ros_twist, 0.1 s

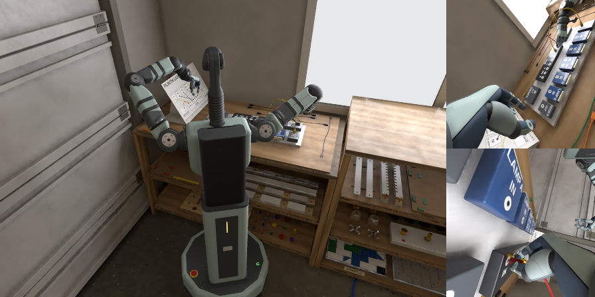R 477 -395 77, 72 10 -68, -13 99 1, 0, tips 12 33 104, 13 50 106, 6 38 52, -9 36 46. L 480 65 308, 0 0 -100, -71 70 0, 13, tips 13 -21 104, 13 -57 105, 5 -37 62, -9 -34 55. Base. Camera -1030 117 996, 81 -10 -58, -15 -99 -3

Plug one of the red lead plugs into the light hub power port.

right_twist: {linear: {x: 0.000, y: 0.000, z: 0.000}, angular: {x: 0.00, y: 0.00, z: 0.00}}
right_gripper: {position: 0.000}
right_thumb: {thumb_x: 0.000, thumb_y: 0.000, thumb_z: 0.000}
right_index: {index_x: 0.000, index_y: 0.000, index_z: 0.000}
right_middle: {middle_x: 0.000, middle_y: 0.000, middle_z: 0.000}
right_ring: {ring_x: 0.000, ring_y: 0.000, ring_z: 0.000}
left_twist: {linear: {x: 0.000, y: 0.003, z: 0.000}, angular: {x: 0.00, y: 0.00, z: 0.00}}
left_gripper: {position: 0.013}
left_thumb: {thumb_x: 0.000, thumb_y: 0.000, thumb_z: 0.000}
left_index: {index_x: 0.000, index_y: 0.000, index_z: 0.000}
left_middle: {middle_x: 0.000, middle_y: 0.000, middle_z: 0.000}
left_ring: {ring_x: 0.000, ring_y: 0.000, ring_z: 0.000}
cmd_vel: {linear: {x: 0.000, y: 0.000}, angular: {z: 0.00}}
